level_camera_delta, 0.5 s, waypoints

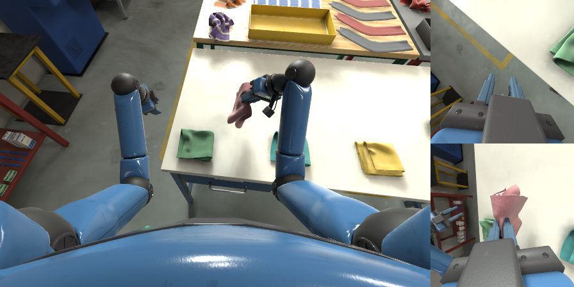R 116 552 478, -49 81 32, 87 49 8, 11. L -247 643 513, 10 92 37, 36 32 -88, 33. Base. Head 0 62. Camera 1543, 0 88 47, 100 0 0

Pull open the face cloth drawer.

R501500499500500500496 L501500499500500500500 B448408592
